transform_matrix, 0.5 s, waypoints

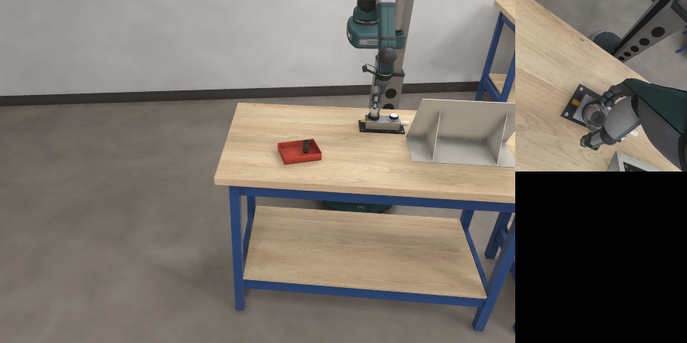R 76 613 956, 16 58 -80, -22 -77 -60, 75, tips 16 2 124, 21 92 125, 4 91 125. Base. Camera 494 2543 1960, 5 -82 -58, -100 -5 -1
matrix: 0.962 -0.219 0.165 0.076 -0.274 -0.770 0.577 0.613 0.001 -0.600 -0.800 0.956; gripper: 0.075; thumb: 0.016 0.002 0.124; index: 0.021 0.092 0.125; middle: 0.004 0.091 0.125
base: 0.000 0.000 0.000

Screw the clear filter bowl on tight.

matrix: 0.969 -0.198 0.150 0.077 -0.248 -0.775 0.580 0.613 0.001 -0.599 -0.800 0.956; gripper: 0.064; thumb: 0.016 0.007 0.124; index: 0.021 0.086 0.125; middle: 0.004 0.086 0.125
